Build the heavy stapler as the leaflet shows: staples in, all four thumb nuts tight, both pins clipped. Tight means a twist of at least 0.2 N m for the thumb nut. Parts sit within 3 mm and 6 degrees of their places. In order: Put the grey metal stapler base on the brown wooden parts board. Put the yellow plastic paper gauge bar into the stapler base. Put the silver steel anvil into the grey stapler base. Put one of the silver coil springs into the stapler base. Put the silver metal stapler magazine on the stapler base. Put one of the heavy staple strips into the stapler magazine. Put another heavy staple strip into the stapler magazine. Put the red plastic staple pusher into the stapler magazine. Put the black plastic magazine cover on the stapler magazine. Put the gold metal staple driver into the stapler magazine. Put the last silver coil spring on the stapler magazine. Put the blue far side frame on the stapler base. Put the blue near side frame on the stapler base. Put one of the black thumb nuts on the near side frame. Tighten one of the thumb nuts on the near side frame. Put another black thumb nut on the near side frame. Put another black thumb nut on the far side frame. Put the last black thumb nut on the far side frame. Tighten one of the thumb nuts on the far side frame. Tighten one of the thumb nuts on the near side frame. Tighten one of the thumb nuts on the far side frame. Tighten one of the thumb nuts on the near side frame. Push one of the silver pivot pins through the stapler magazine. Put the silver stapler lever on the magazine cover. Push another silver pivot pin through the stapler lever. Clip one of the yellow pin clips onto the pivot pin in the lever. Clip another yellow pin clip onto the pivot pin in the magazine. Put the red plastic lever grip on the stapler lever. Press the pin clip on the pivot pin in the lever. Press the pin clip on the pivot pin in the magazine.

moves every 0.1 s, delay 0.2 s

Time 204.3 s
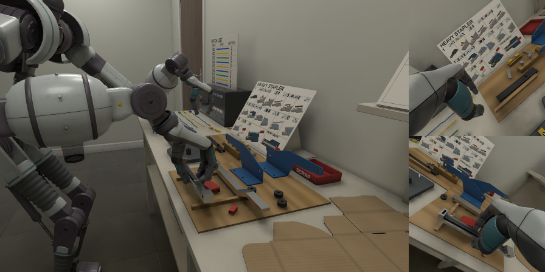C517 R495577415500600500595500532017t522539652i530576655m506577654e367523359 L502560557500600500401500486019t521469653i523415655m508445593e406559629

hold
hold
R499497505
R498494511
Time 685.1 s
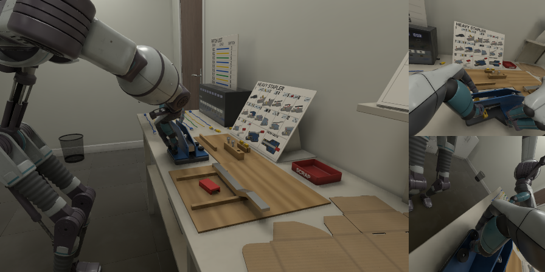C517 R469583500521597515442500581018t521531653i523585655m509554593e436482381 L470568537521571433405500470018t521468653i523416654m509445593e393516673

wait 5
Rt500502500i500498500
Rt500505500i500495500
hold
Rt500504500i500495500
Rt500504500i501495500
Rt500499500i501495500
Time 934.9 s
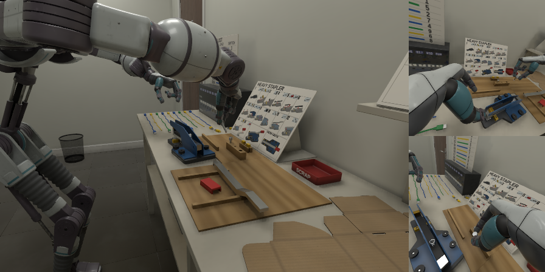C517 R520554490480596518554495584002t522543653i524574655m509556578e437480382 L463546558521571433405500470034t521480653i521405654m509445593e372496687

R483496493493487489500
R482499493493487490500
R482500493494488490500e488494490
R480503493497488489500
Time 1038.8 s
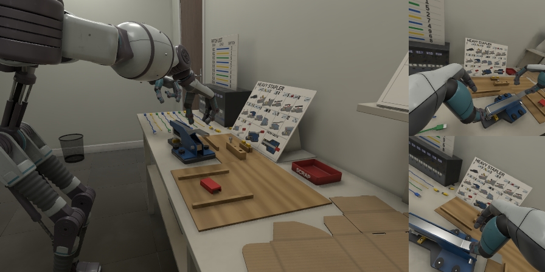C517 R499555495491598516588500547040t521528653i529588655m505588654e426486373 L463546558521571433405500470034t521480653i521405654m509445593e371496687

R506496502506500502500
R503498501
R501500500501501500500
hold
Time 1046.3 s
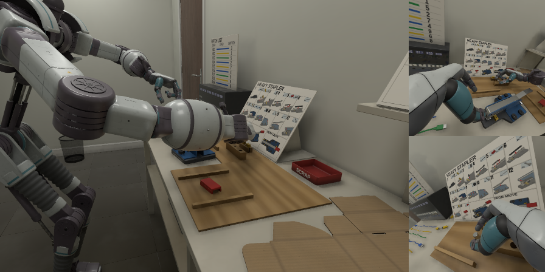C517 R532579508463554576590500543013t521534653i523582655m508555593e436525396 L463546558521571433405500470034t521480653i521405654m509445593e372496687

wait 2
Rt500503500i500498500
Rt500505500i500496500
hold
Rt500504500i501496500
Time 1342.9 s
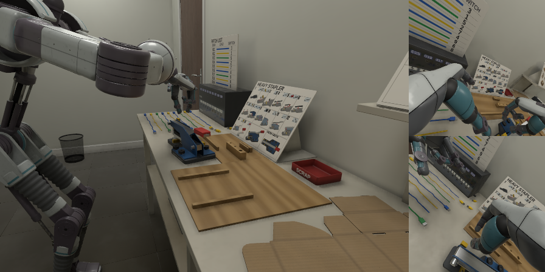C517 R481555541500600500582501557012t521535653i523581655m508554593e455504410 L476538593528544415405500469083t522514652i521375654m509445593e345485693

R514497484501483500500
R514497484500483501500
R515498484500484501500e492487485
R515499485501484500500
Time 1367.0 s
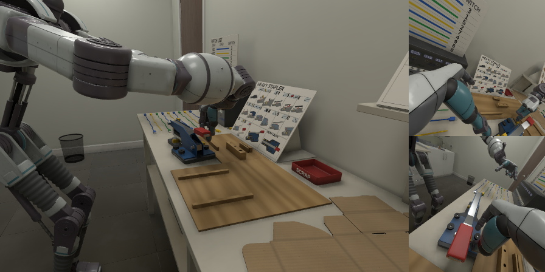C517 R505570491480598497459495591017t521532653i523584655m508554593e448504399 L476538593528544415405500469083t522514652i521375654m509445593e345485693

R499505499
R498505499
R498504499
R498504499
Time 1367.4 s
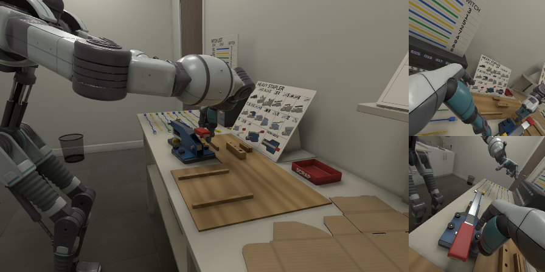C517 R505571491480598497459495591017t521532653i523584655m508554593e447505399 L476538593528544415405500469083t522514652i521375654m509445593e345485693

R499504499
R499504499
R500504499
R500503500
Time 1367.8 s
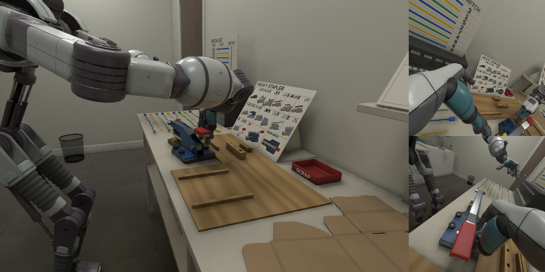C517 R504573491480598497459495591017t521532653i523584655m508554593e447506399 L476538593528544415405500469083t522514652i521375654m509445593e345485693

hold
R499501501
R499502500
R499503500
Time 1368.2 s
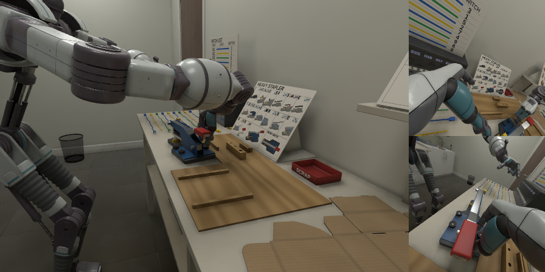C517 R504574491480598497459495591017t521532653i523584655m508554593e447507399 L476538593528544415405500469083t522514652i521375654m509445593e345485693

R500503500
R500502500
R500502499
hold
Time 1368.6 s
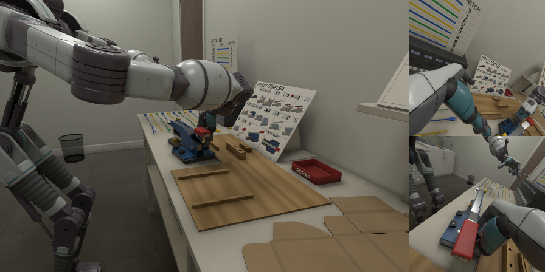C517 R504575491480598497459495591017t521532653i523584655m508554593e447507399 L476538593528544415405500469083t522514652i521375654m509445593e345485693

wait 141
Rt501503500i500499500
R499500500t500506500i500495500
Rt500506500
Rt500506500i500495500
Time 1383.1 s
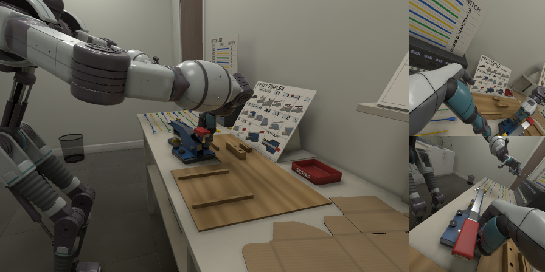C517 R504576490480598497459495591016t521532653i523584655m508554593e447507399 L476538593528544415405500469083t522514652i521375654m509445593e345485693

Rt500505500i500495500
Rt501500500i501495500
Ri501495500
Ri501494500
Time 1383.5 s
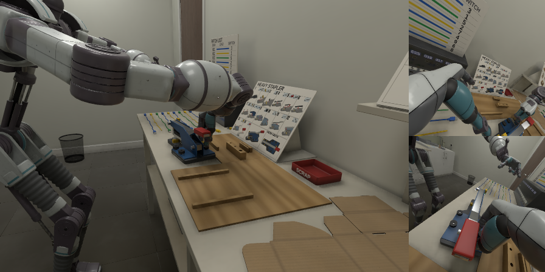C517 R503576490480598497459495591008t521538654i523578655m508554593e446507398 L476538593528544415405500469083t522514652i521375654m509445593e345485693

Rt500506499i500498499
Rt501510498i501495498m501500497
Rt501511498m501499496
Ri501494498
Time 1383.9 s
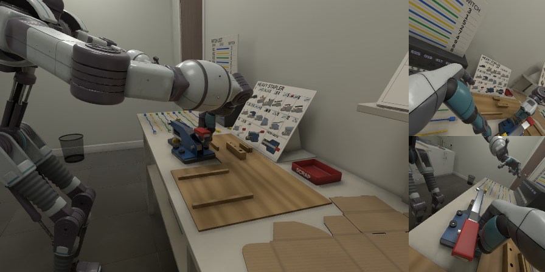C517 R503576491480598497459495591007t521537654i524574655m508554593e447507398 L476538593528544415405500469083t522514652i521375654m509445593e345485693

Rt501508498m500500496
Rm500500496
Rm500500496
Rm500500496
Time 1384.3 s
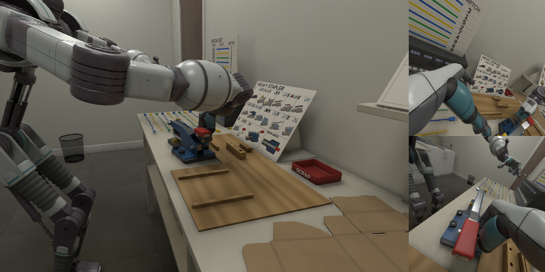C517 R503576490480598497459495591005t521539654i524575655m509554589e446507398 L476538593528544415405500469083t522514652i521375654m509445593e345485693

hold
Rm500500496
hold
Rm500501497
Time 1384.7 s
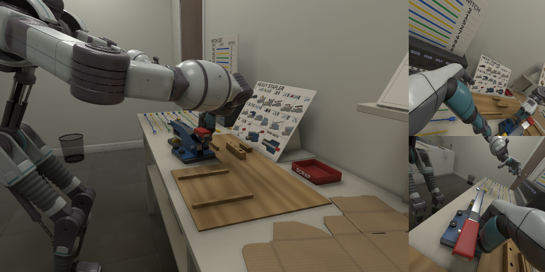C517 R503576490480598497459495591005t521539653i524575655m509554583e446507398 L476538593528544415405500469083t522514652i521375654m509445593e345485693

hold
hold
Rm500501498
hold
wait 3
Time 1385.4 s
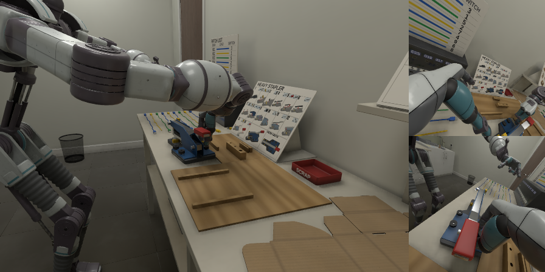C517 R503576490480598497459495591006t521539653i524575655m509556578e446507398 L476538593528544415405500469083t522514652i521375654m509445593e345485693

hold
hold
hold
hold
hold
hold
hold
hold
hold
hold
hold
hold
hold
hold
hold
hold
hold
hold
hold
hold
hold
hold
hold
hold
hold
hold
hold
hold
hold
hold
Rt502508498
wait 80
R499500500
hold
hold
R499499500
hold
hold
Rt503509498i500495499
hold
hold
hold
hold
R499499500
hold
hold
hold
hold
hold
hold
hold
hold
hold
hold
hold
hold
hold
hold
hold
hold
hold
hold
hold
hold
hold
hold
hold
hold
hold
hold
hold
hold
hold
hold
Rt503508498i501493498
hold
hold
hold
hold
hold
hold
hold
hold
hold
hold
hold
hold
hold
hold
hold
hold
hold
hold
hold
hold
hold
hold
hold
hold
hold
hold
hold
hold
hold
hold
hold
hold
hold
hold
hold
hold
hold
hold
hold
hold
hold
hold
hold
hold
hold
hold
hold
hold
hold
hold
hold
hold
hold
hold
hold
hold
hold
hold
hold
hold
hold
hold
hold
hold
hold
hold
hold
hold
hold
hold
hold
hold
hold
hold
hold
hold
hold
hold
R500500500t501505499i500496499
Rt500501500i500499500
Rt500499500i500501500
hold
R500501500t500499500i500501500
Ri500501500
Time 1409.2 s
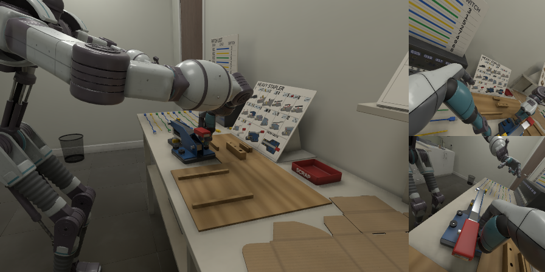C517 R503575490480598497459495591008t521537654i524576655m509556578e446507398 L476538593528544415405500469083t522514652i521375654m509445593e345485693

Rt500496500i499504500
Rt501492500i499508500m500500502
Rm500499509
Rt501496500m500499507
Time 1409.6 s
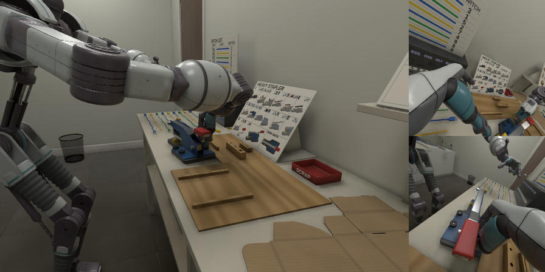C517 R503576490480598497459495591011t521535654i523578655m509556578e446507398 L476538593528544415405500469083t522514652i521375654m509445593e345485693

Rt500501500m500499506
Rm500500503
hold
Rm500500503
hold
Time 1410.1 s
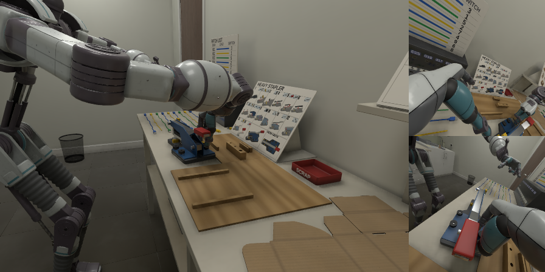C517 R503576490480598497459495591018t521531654i523585655m509554587e446507398 L476538593528544415405500469083t522514652i521375654m509445593e345485693

Rm499500503
Rm499500503
hold
Rm500500503
Rm500500502
hold
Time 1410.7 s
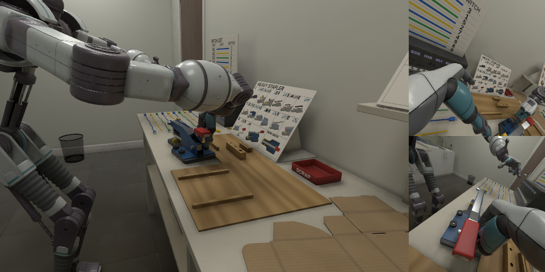C517 R503576490480598497459495591017t521532654i523585655m508554591e446507398 L476538593528544415405500469083t522514652i521375654m509445593e345485693

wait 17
R500499500
R501497500
R502496501
R502496501
R501496501
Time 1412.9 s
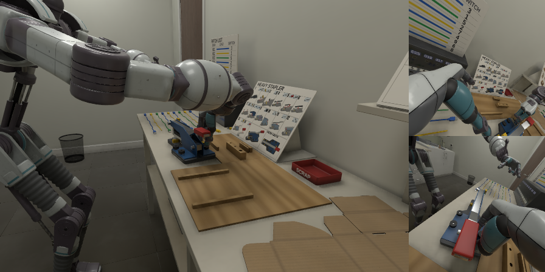C517 R504575490480598497459495591017t521532654i523585655m508554593e446507398 L476538593528544415405500469083t522514652i521375654m509445593e345485693

R501496501
R501496501
R502496501
R502495501
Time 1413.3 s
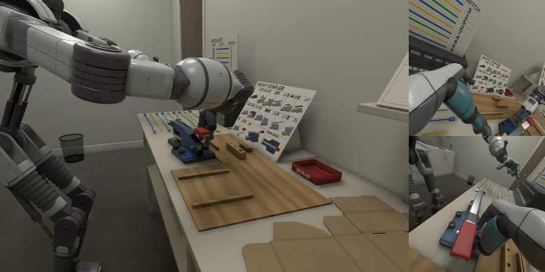C517 R504573491480598497459495591017t521532654i523585655m508554593e447507399 L476538593528544415405500469083t522514652i521375654m509445593e345485693

R503492502e504493502
R504488503
R506485504
R506484504
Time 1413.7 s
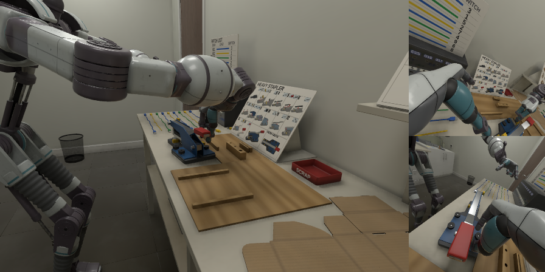C517 R505571491480598497459495591017t521532654i523585655m508554593e448505399 L476538593528544415405500469083t522514652i521375654m509445593e345485693

R506484503
R506484503
R506484502
R507483502
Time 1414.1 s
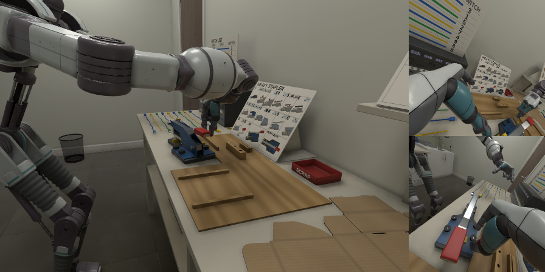C517 R508564493480598497459495591017t521532654i523585655m508554593e449503400 L476538593528544415405500469083t522514652i521375654m509445593e345485693

R507482499499505498500
R506481497499511496500e493487485
R505482494500515494500
R505483493500516494500
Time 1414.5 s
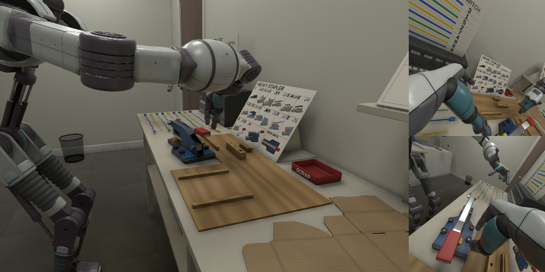C517 R511557493482598497463496593017t521532654i523585655m508554593e451500401 L476538593528544415405500469083t522514652i521375654m509445593e345485693

R505485492500516494500
R505486492500515495500
R503491495501509497500
hold
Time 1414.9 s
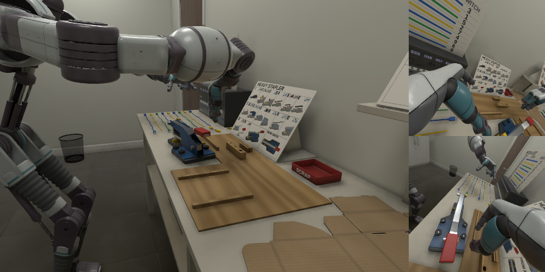C517 R513551490489599499484499599017t521532654i523585655m508554593e445496393 L476538593528544415405500469083t522514652i521375654m509445593e345485693

hold
hold
hold
hold
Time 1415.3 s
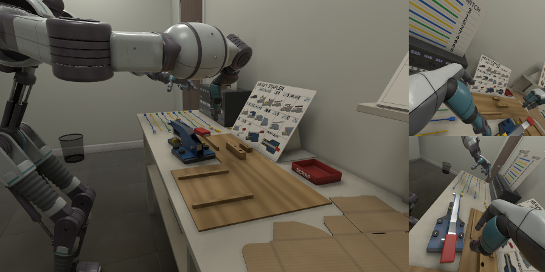C517 R514549489491600500489499599017t521532654i523585655m508554593e442495389 L476538593528544415405500469083t522514652i521375654m509445593e345485693

R500500500
hold
R501498499500503499500t500498500i500502500
R503492496499509497500t500495500i499505500
R504486493499514495500t500491500i499508500
R503483491500515494500t500489499i499510499e484486481
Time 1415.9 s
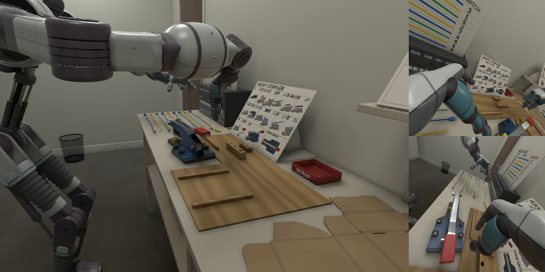C517 R514549489492600500492499600018t521531654i523585655m508554593e442495389 L476538593528544415405500469083t522514652i521375654m509445593e345485693

R499485488500516495500t500488499i499511499
R494488483500516497500t500488500i499511500
R489492478500516498500t500489500i499512500
R486492473500516499500t500489500i500511500
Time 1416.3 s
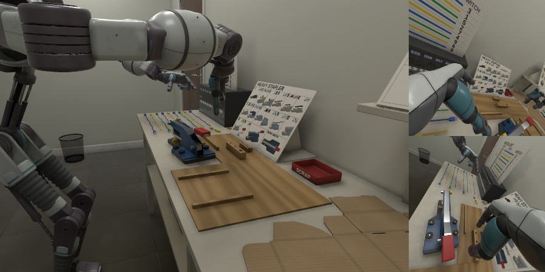C517 R515542485499600500514500599037t521518653i522597654m508554593e436490382 L476538593528544415405500469083t522514652i521375654m509445593e345485693

R483492471500517500500t500489500i500511500
R483493471500517500500t500488500i500511500
R483493472500516500500t500488500i500511500
R485494472500516500500t500488500i500511500
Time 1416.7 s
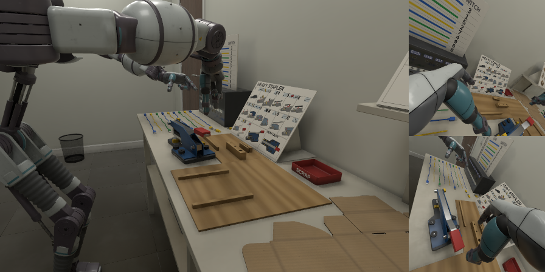C517 R509539474500600500537500593057t521505653i521612655m508554593e424487371 L476538593528544415405500469083t522514652i521375654m509445593e345485693

R486493473500517500500t500489499i500511498
R485494472500517500500t501491498i501509498 L500500500
R484493472500516500500
R484494472500516500500t500497499
